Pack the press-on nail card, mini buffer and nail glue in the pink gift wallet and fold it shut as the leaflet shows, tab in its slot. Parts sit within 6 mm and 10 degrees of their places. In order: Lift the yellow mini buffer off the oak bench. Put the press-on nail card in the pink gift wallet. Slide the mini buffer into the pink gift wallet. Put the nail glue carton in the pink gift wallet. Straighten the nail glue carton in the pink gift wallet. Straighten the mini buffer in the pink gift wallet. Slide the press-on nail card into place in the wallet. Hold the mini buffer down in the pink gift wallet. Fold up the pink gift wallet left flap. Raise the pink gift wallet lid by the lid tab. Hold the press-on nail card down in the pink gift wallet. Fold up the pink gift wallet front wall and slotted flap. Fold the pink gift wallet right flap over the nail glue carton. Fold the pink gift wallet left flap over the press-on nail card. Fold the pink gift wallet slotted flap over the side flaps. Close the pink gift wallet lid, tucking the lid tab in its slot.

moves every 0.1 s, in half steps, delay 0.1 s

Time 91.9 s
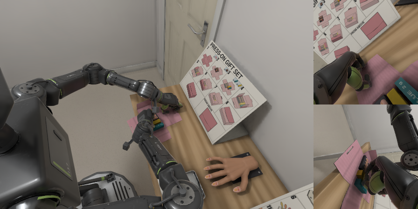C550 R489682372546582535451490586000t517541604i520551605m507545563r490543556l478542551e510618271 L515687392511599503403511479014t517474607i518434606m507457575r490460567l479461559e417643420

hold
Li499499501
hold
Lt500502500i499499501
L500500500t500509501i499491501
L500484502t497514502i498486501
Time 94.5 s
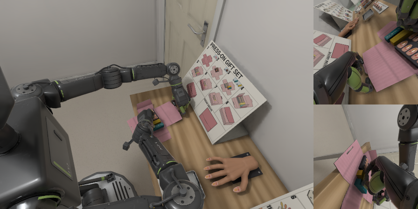C550 R489682372546582535451490586000t517541604i520551605m507545563r490543556l478542551e510618271 L523688395500600499456501590030t516484607i516422608m507457575r490460567l479461559e444635402

hold
L492496497
L485496496
L485492496
L491486495
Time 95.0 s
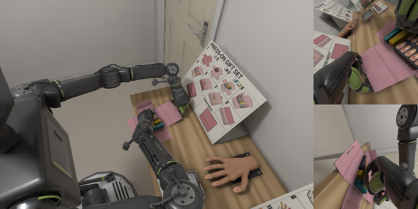C550 R489682372546582535451490586000t517541604i520551605m507545563r490543556l478542551e510618271 L522687394501600500456501590030t516484607i516422608m507457575r490460567l479461559e441636405

L491482495
L489478493i500501500e492488515
L489476491
L487476492
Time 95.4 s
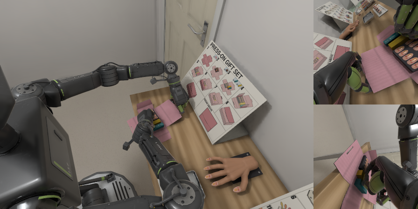C550 R489682372546582535451490586000t517541604i520551605m507545563r490543556l478542551e510618271 L520684394501600500455501589030t516484607i516422608m507457575r490460567l479461559e439635408

L483474490
L479472491
L474472489
L470472486
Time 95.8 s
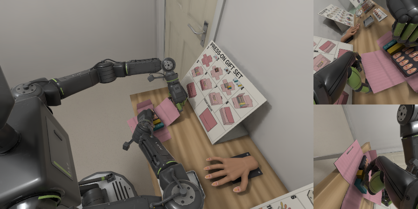C550 R489682372546582535451490586000t517541604i520551605m507545563r490543556l478542551e510618271 L517678392501600499455501589030t516484607i516422608m507457575r490460567l479461559e435634411

L468474484
L465478481
L463480479
L461482481
